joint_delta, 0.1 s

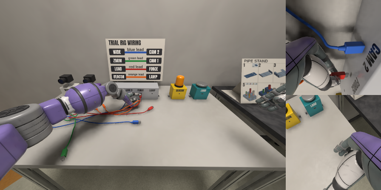R joints 124 89 -54 113 -77 98 -90, 419 -344 242, 5 66 -75, 61 -62 -50, 96, tips 15 -12 123, 21 106 124, 4 106 125, -13 107 122. L joints 111 27 -84 62 106 -41 153, 738 27 50, 61 -79 -6, 12 2 99, 0, tips 15 -36 124, 16 -57 125, 6 -45 63, -10 -43 55. Torso joints 329. Base. Camera 203 1 391, 85 1 -52, 1 -100 0

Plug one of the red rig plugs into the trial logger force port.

Ri500500500r500500500 L499489505480505494490500t501490497i502511496r500500500 B500500500
